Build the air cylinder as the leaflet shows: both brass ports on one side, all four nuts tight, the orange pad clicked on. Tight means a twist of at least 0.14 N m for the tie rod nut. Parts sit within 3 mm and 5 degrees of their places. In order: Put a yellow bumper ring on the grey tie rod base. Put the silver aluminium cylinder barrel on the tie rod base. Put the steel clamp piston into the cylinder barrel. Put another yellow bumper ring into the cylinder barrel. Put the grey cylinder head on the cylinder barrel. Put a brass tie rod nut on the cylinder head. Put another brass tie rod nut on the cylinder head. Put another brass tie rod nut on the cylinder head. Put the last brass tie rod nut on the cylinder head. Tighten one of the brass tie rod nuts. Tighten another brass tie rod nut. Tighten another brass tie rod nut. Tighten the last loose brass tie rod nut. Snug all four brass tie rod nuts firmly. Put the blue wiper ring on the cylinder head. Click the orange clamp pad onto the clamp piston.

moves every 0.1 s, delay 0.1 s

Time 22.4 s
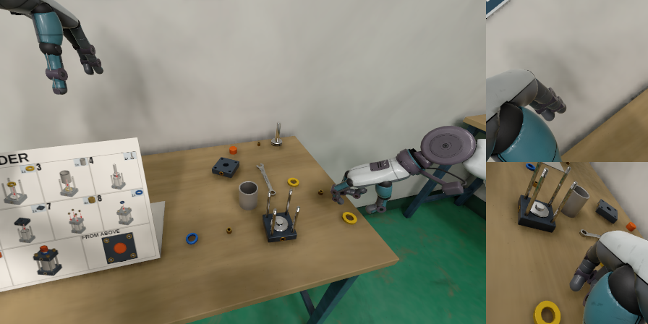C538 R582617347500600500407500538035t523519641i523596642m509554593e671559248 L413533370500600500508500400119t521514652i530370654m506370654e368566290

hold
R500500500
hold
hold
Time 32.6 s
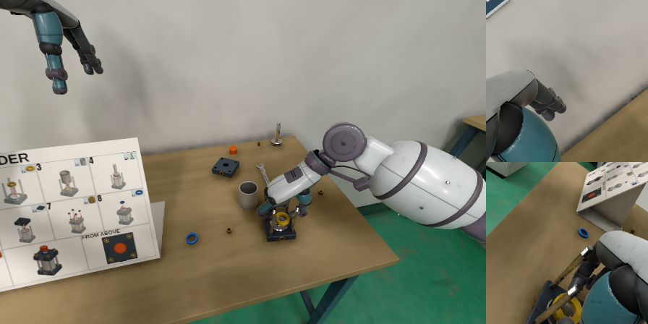C538 R529616337500600500401500487019t524531634i526584635m509556579e643590283 L413533370500600500508500400119t521514652i530370654m506370654e368566290

R498504501
R497504502t501507497i501493497
R498503501
R499503500
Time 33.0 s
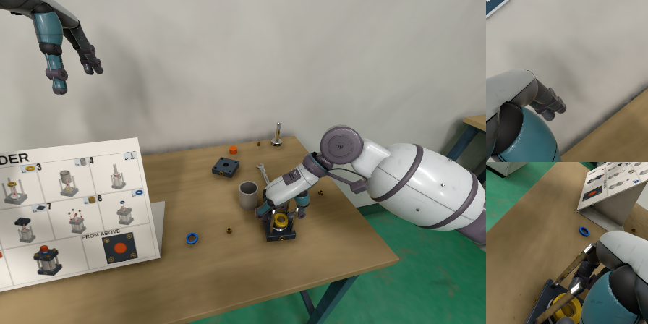C538 R528618337500600500401500487019t524531634i526584635m509556579e643591283 L413533370500600500508500400119t521514652i530370654m506370654e368566290

R501502500
R502502500
hold
R501502500
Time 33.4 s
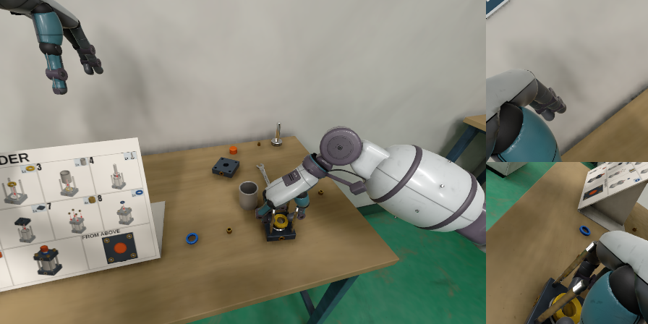C538 R528619337500600500401500487019t525531634i525584635m509556579e643591282 L413533370500600500508500400119t521514652i530370654m506370654e368566290

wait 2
R500501500t500505498i501495498
R500500500t500501500i500499500
Rt500499500i500501500
hold
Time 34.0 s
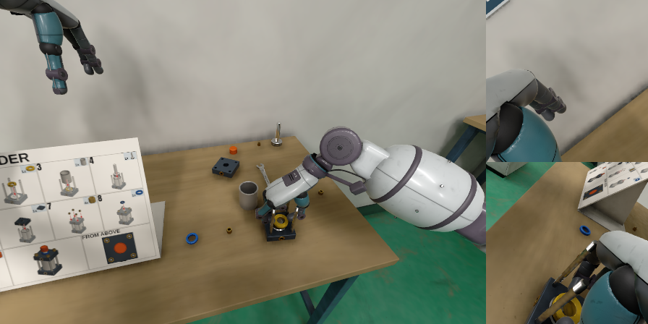C538 R528619337500600500401500487019t525531634i526584635m509556579e643591283 L413533370500600500508500400119t521514652i530370654m506370654e368566290

Rt500498500i500502500
Rt500498500
Rt500496500i499504500
Rt500495500i499507500m500498504
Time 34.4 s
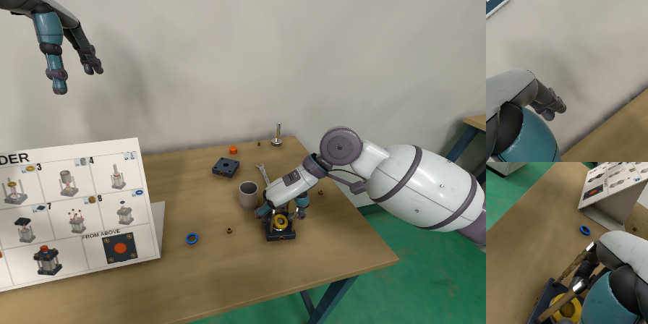C538 R528619337500600500401500487021t525530634i525585635m509556579e643591282 L413533370500600500508500400119t521514652i530370654m506370654e368566290

Ri499508500m500499506
Rm500499512
R500499500i500503499m500501510
R500495499m500500508e502494501
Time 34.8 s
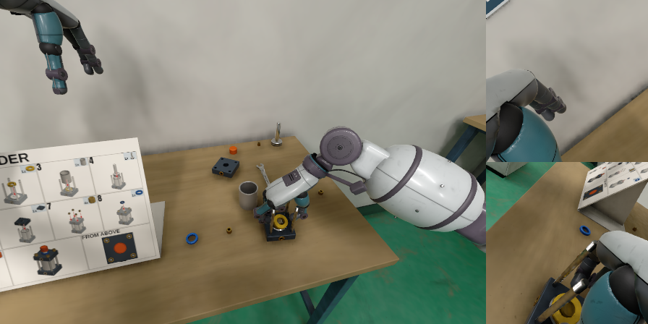C538 R528619337500600500401500487029t525524634i524594635m509554586e643591282 L413533370500600500508500400119t521514652i530370654m506370654e368566290

R500488499m500500504
R500477499i500499500m500500501
R500468499i500497501
R500459501
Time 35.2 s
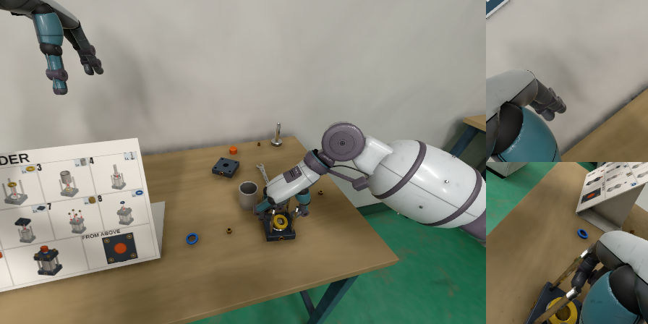C538 R528614337500600500401500487030t525524634i524595634m509554594e643588284 L413533370500600500508500400119t521514652i530370654m506370654e368566290

R500456501
R499460500i500499500
R500468500
R500479500
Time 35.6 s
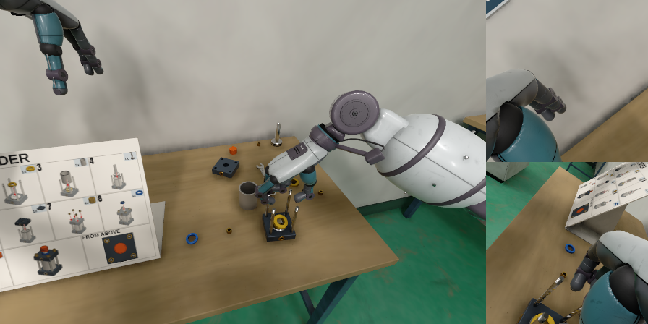C538 R528597337500600500401500487029t525524634i524592635m509555593e642583288 L413533370500600500508500400119t521514652i530370654m506370654e368566290

R500487500
R500494500
hold
hold
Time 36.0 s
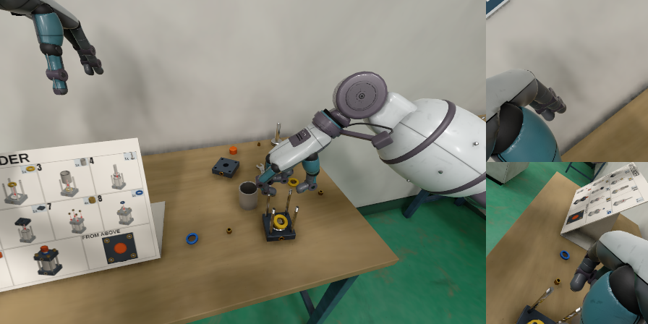C538 R528591337500600500401500487029t525524634i524592635m509555593e641581291 L413533370500600500508500400119t521514652i530370654m506370654e368566290

hold
Rt500500501i500501502m500500501
Rt500495509i500509511m499501513
Rt499481518i503523519m498512538
Rt498469517i504532515m499546555
Rt500470508i506523506m501571544
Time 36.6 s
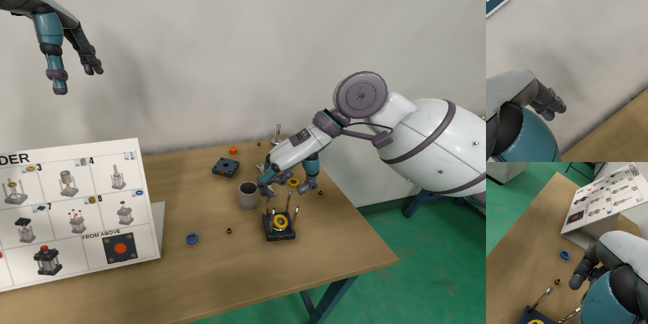C538 R528591337500600500401500487042t525518644i524604648m508556610e641581291 L413533370500600500508500400119t521514652i530370654m506370654e368566290

Rt498482501i507509500m502561521
Ri505504499m502529502
Rt498497499m501511499
hold
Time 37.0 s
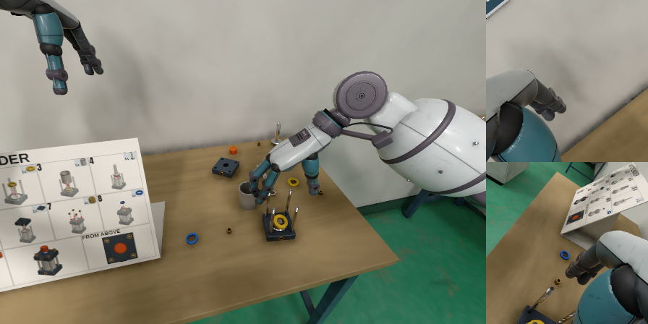C538 R528591337500600500401500487115t523488652i532623656m508624655e641581291 L413533370500600500508500400119t521514652i530370654m506370654e368566290

hold
hold
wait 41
R492500500500501500500t500508502i500497501m500496501
R484500499500502500500t500512502i500494501m500492501
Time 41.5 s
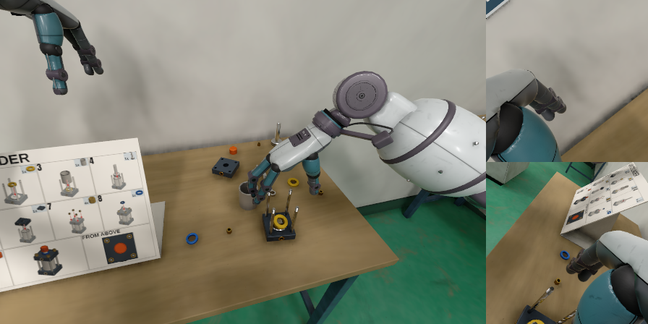C538 R528591337500600500401500487119t521486652i533630654m509630654e641581291 L413533370500600500508500400119t521514652i530370654m506370654e368566290

R474503497500503500500t500514501i500491501m500490500
R471509496500503500500t500512500i501490500m500489500e485505513
R478522497t500510500i501490500m500489500
R490534499501501500500t500504500i500490500m500489500
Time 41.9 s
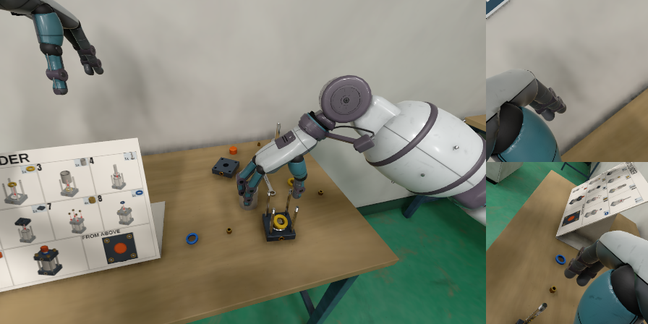C538 R519592336500600500400500490098t522502653i533620655m509620654e636583295 L413533370500600500508500400119t521514652i530370654m506370654e368566290

R498540500t500504500i500491500m500495500
R501537499i500497500m500495500
R501527500t500499500i500501500m500499500
R500517500500500500500t500503500i500500499m500497500
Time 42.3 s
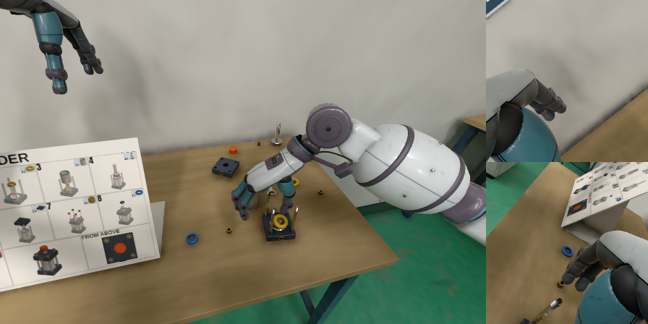C538 R517606336500600500400500491081t522508653i534609655m509610655e636589292 L413533370500600500508500400119t521514652i530370654m506370654e368566290

R499508500t499500500i500500499m500499500
hold
Rt500505500i500498501m500497500
Rt500501500m500499500
